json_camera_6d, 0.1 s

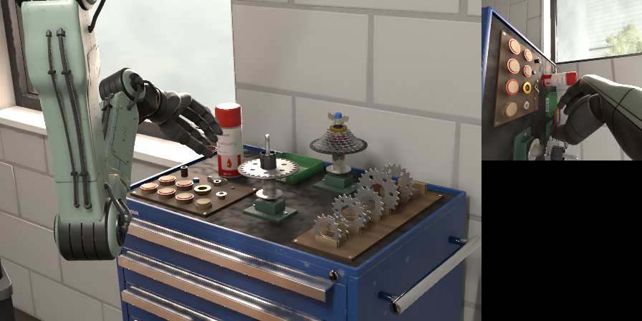R -75 -33 1665, 73 61 30, -2 -43 90, 37, tips 20 28 149, 28 85 150, 5 82 150, -16 78 145. Base. Camera 656, -5 -94 -33
{"arm": {"position": [-0.075, -0.033, 1.665], "rotation": [-0.686, 0.662, 0.301, -0.017, -0.428, 0.903], "gripper": 0.037, "thumb": [0.020, 0.028, 0.149], "index": [0.028, 0.085, 0.150], "middle": [0.005, 0.082, 0.150], "ring": [-0.016, 0.078, 0.145]}, "base": [0.000, 0.000, 0.000]}

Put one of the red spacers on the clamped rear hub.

{"arm": {"position": [-0.053, -0.052, 1.651], "rotation": [-0.685, 0.663, 0.303, -0.014, -0.428, 0.904], "gripper": 0.023, "thumb": [0.021, 0.030, 0.148], "index": [0.027, 0.081, 0.149], "middle": [0.005, 0.083, 0.150], "ring": [-0.016, 0.078, 0.145]}, "base": [0.000, 0.000, 0.000]}
